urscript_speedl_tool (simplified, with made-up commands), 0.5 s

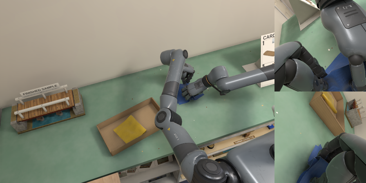R 236 993 765, -10 94 33, -96 -1 -29, 30, tips 17 23 123, 26 70 125, 6 71 125, -15 70 121. L 217 951 839, 2 100 -5, -96 0 -29, 0, tips 16 -35 125, 24 -50 125, 6 -52 126, -13 -48 121. Camera 1027, -5 77 63, 100 7 0

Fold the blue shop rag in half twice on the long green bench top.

right: speedl(in_tool([-0.006, 0.000, 0.013, 0.01, 0.24, 0.01]), a=5)
right: rq_move(175)
right: set_thumb([0.000, 0.000, 0.000])
right: set_index([0.000, 0.000, 0.000])
right: set_middle([0.000, 0.000, 0.000])
right: set_ring([0.000, 0.000, 0.000])
left: speedl(in_tool([-0.017, 0.002, 0.022, 0.00, -0.02, 0.02]), a=5)
left: rq_move(255)
left: set_thumb([0.000, 0.000, 0.000])
left: set_index([0.000, 0.000, 0.000])
left: set_middle([0.000, 0.000, 0.000])
left: set_ring([0.000, 0.000, 0.000])
